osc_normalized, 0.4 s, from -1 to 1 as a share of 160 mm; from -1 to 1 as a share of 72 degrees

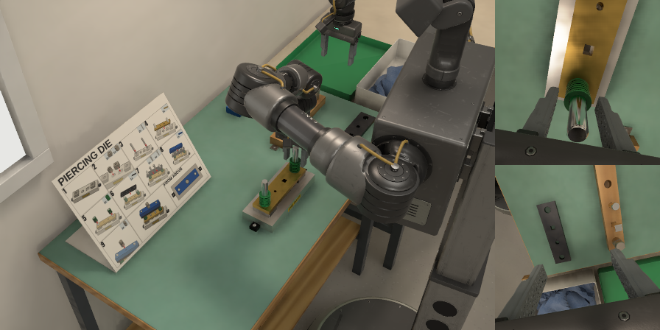R 384 -371 1137, 0 0 -100, 99 -15 0, 78. L 392 -91 953, 0 0 -100, 99 -13 0, 45. Base. Camera -41 1043 2119, 33 -63 -70, -89 -45 -2

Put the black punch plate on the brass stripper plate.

[-0.205, -0.022, -0.557, 0.000, 0.000, 0.000, -0.41, 0.008, 0.354, 0.312, 0.000, 0.000, 0.000, 0.17, 0.000, 0.000, 0.000]
